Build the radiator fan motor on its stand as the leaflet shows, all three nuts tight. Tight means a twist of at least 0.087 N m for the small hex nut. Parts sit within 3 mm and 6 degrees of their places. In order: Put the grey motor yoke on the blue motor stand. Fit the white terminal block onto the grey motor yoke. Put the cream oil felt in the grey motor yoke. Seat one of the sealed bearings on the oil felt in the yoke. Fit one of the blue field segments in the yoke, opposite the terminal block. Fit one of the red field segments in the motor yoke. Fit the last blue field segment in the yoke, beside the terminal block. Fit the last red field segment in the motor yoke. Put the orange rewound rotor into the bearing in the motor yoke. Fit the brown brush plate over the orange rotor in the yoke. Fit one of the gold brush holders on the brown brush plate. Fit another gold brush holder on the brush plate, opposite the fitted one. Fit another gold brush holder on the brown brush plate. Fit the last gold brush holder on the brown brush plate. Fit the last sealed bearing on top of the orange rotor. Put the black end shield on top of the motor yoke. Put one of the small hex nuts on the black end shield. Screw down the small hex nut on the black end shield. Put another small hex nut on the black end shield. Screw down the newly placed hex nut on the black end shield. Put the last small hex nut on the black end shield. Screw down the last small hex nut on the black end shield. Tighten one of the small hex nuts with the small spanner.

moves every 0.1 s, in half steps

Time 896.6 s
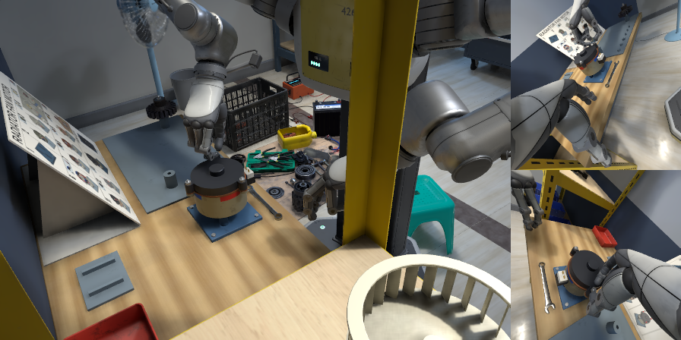C534 R474611432499600501469500405007t517534623i518568624m507547580r489543571e431516511 L536622391501600500598500478104t509510633i526388634m507388635r489457571e633531374

R499500502500494500500
hold
hold
Rt500502500i500498500
R501498504t501505500i500495500
Rt501506500i501494500
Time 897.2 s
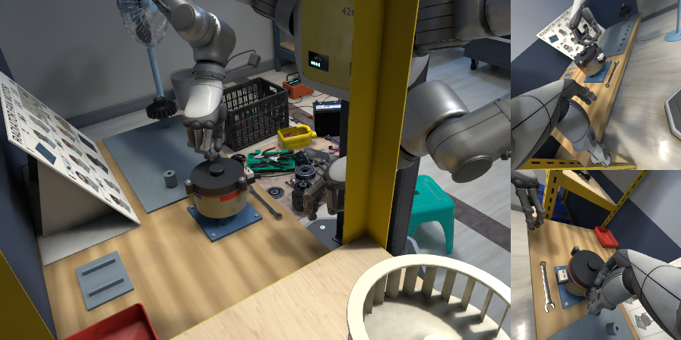C534 R474612432499600501470501404003t517537623i518565624m507547580r489543571e431516512 L536622391501600500598500478104t509510633i526388634m507388635r489457571e633531374

Rt501506500i501494500
Rt501506500i501494500
Rt500503500i500494500
Rt500503499i500498499
Rt501505497i501495496m500500498r500501498
Rt501506497m500500496r500500497
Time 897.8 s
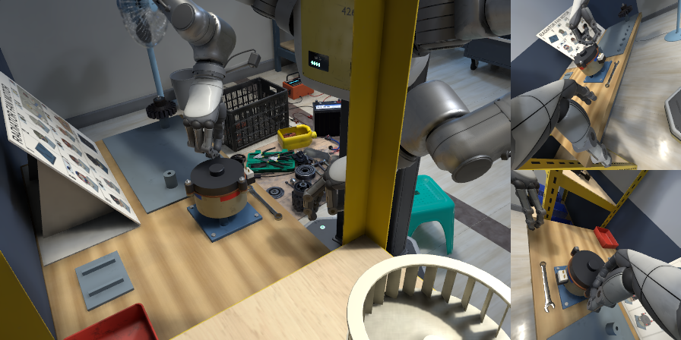C534 R474611432499600501470501405000t518541623i519560624m507547579r489544570e431516512 L536622391501600500598500478104t509510633i526388634m507388635r489457571e633531374

Rt501507497i501494497r500500497
Rt501508498m500500497r500500497
Rm500500497r500500497
Rm500500497r500500497
Rt501508497i501493497m500500497r500501497
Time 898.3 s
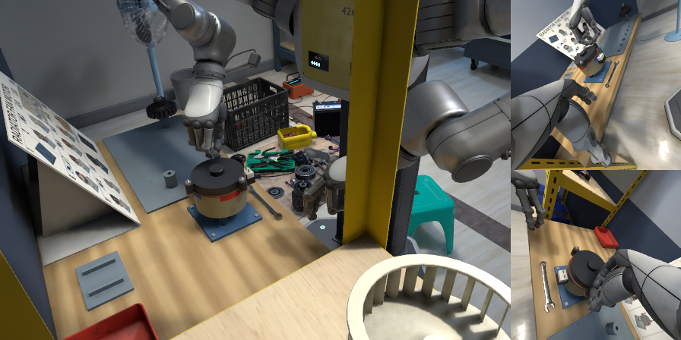C534 R474611432499600501470501405000t518541623i519561624m507547574r489543566e431516512 L536622391500600500598500478104t509510633i526388634m507388635r489457571e633531374

Rt500508497m500500497r500501497
hold
R500500502500510500500t500508497m500500497r500501497
R500500502500520500500
R500500502500526500500t500508497m500500497r500501498
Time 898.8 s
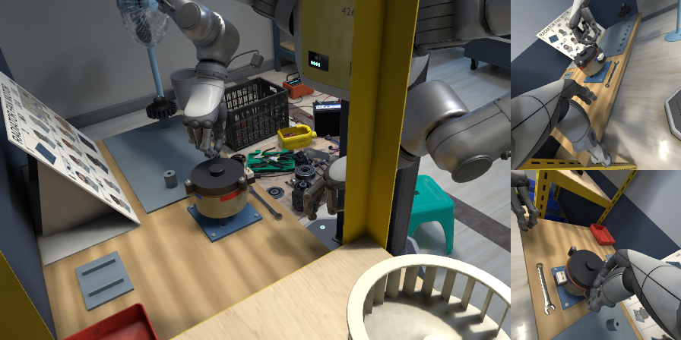C534 R474611432500600501461501408000t518541623i519560624m507548570r489545561e431516510 L536622391501600500598500478104t509510633i526388634m507388635r489457571e633531374

R500500502500528500500
R500500502500530500500t500508497m500501498r500501499
R500500502500530500500
R500500502500532500500
R500500502500532502500
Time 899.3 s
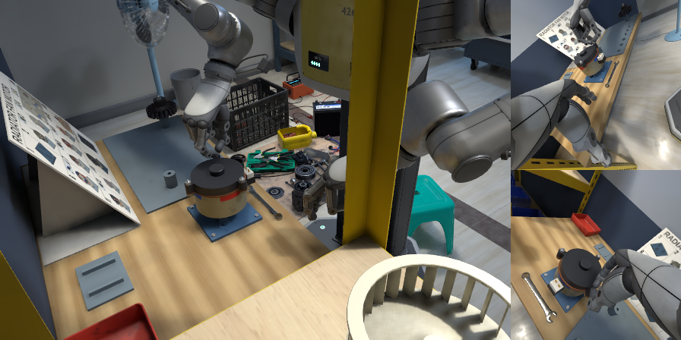C534 R474611432501600501436501423000t518541623i519560624m507549568r489546560e434516503 L536622391501600500598500478104t509510633i526388634m507388635r489457571e633531374

R500500502500532502500
R499500502500534500500
R499500502500534500500e520498466
R500500502500534500500
R500500502500534502500
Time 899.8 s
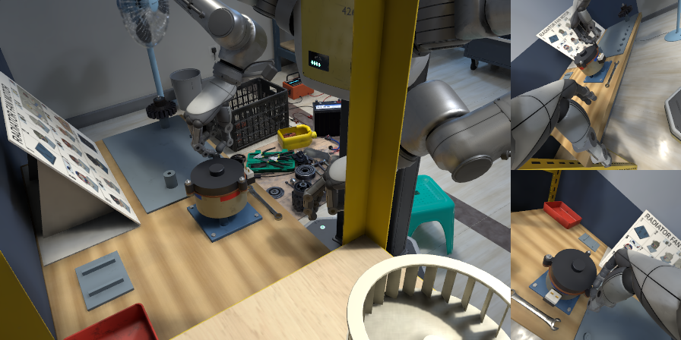C534 R474611433501600501415501447000t518541623i519560624m507549567r489546560e439515495 L536622391501600500598500478104t509510633i526388634m507388635r489457571e633531374

R501500504500536502500
R501500504500536500500
R501502504500534500500
R501502504500534500500
R500502502500536500500
